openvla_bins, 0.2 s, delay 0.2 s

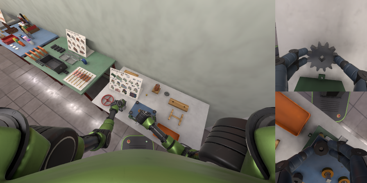R 101 279 842, -1 51 86, -99 14 -9, 32, tips 0 -25 144, 12 22 146, -12 24 146. L -167 182 1088, 0 50 87, 47 -77 44, 56, tips 0 36 145, 12 -37 146, -12 -37 146. Base. Head 0 60. Camera 1094, 0 -50 -87

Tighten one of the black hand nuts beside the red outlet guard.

125 110 129 122 102 105 101 128 129 128 128 128 128 128 128 128 128 128 128 128 128 128 84 128 128 128 128 128 128 128 128 128 128 128 128 128 128
